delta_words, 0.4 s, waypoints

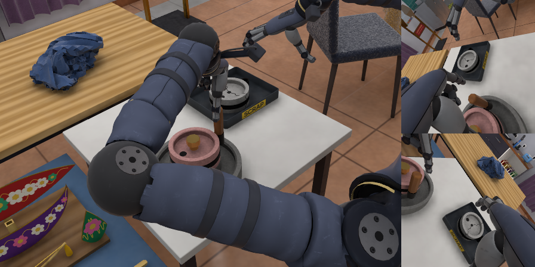R 151 544 910, 0 100 0, -93 0 38, 96, tips 15 -36 107, 21 129 107, 4 130 108, -13 131 104, -31 125 84. L 0 548 757, 0 100 -2, -16 -2 -99, 72, tips 15 12 123, 16 -106 123, 6 -44 74, -10 -40 66, -21 -39 60. Camera 785, -5 65 76, 100 8 0

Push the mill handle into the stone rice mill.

R right 0 cw 1t500500500i499500499m500500500r500499501l500500500 L left 4 up 8 near 4 close 1t500500500i500500500m500501500r500500500l500500500
